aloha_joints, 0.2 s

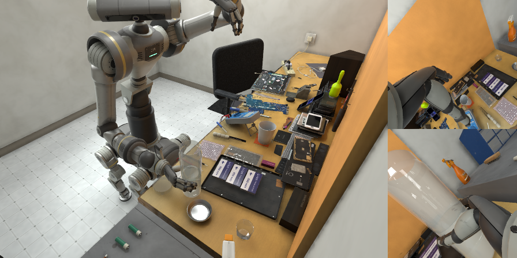R joints 6 11 7 104 59 -10 41, 610 -254 96, 76 64 -6, 64 -76 0, 68, tips 14 1 105, 17 85 105, 3 78 105, -11 79 102, -24 83 89. L joints 126 25 -60 104 79 -115 72, 538 40 535, 0 0 -100, -100 0 0, 81, tips 13 10 103, 18 -89 104, 3 -89 105, -11 -90 102, -24 -88 86. Torso joints 211. Camera 957 -699 744, -48 63 -61, 80 60 -2
[2.194, 0.432, -1.043, 1.811, 1.371, -2.011, 1.259, 1.00, 0.013, 0.010, 0.103, 0.018, -0.089, 0.104, 0.003, -0.089, 0.105, -0.011, -0.090, 0.102, -0.024, -0.088, 0.086, 0.108, 0.194, 0.129, 1.807, 1.031, -0.182, 0.723, 0.84, 0.014, 0.001, 0.105, 0.017, 0.085, 0.105, 0.003, 0.078, 0.105, -0.011, 0.079, 0.102, -0.024, 0.083, 0.089, 0.211]

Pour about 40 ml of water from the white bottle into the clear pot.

[2.192, 0.433, -1.043, 1.812, 1.371, -2.010, 1.259, 1.00, 0.013, 0.010, 0.103, 0.018, -0.089, 0.104, 0.003, -0.089, 0.105, -0.011, -0.090, 0.102, -0.024, -0.088, 0.086, 0.132, 0.086, 0.216, 1.858, 0.915, -0.302, 0.748, 0.65, 0.014, 0.046, 0.098, 0.017, 0.067, 0.108, 0.004, 0.062, 0.103, -0.011, 0.071, 0.103, -0.023, 0.079, 0.090, 0.211]
